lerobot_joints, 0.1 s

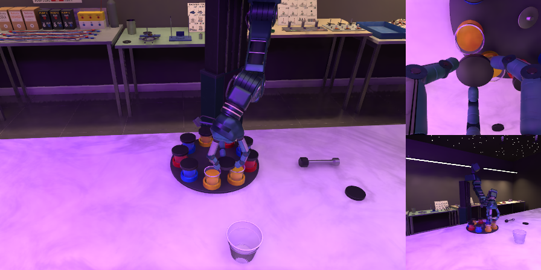R joints 56 51 70 -23 -87 -148, 372 -511 111, 1 0 -100, 7 100 0, 56, tips 0 -34 152, 33 19 152, -32 19 152. Torso joints 695. Base. Camera 855 -1058 671, -62 57 -54, 68 73 0
{"j1.pos": 56.1, "j2.pos": 50.6, "j3.pos": 69.8, "j4.pos": -22.9, "j5.pos": -86.9, "j6.pos": -147.9, "grip.pos": 38, "thumb_x.pos": 0.0, "thumb_y.pos": -33.6, "thumb_z.pos": 152.4, "index_x.pos": 33.1, "index_y.pos": 19.1, "index_z.pos": 152.3, "middle_x.pos": -32.2, "middle_y.pos": 18.6, "middle_z.pos": 152.4, "t1.pos": 695.3, "forward.pos": 0.0, "left.pos": 0.0, "turn_left.pos": 0.0}

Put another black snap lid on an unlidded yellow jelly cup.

{"j1.pos": 58.9, "j2.pos": 51.5, "j3.pos": 67.7, "j4.pos": -24.3, "j5.pos": -86.3, "j6.pos": -145.9, "grip.pos": 28, "thumb_x.pos": 0.0, "thumb_y.pos": -31.2, "thumb_z.pos": 151.7, "index_x.pos": 30.1, "index_y.pos": 17.7, "index_z.pos": 152.3, "middle_x.pos": -28.6, "middle_y.pos": 16.8, "middle_z.pos": 151.6, "t1.pos": 695.3, "forward.pos": 0.0, "left.pos": 0.0, "turn_left.pos": 0.0}
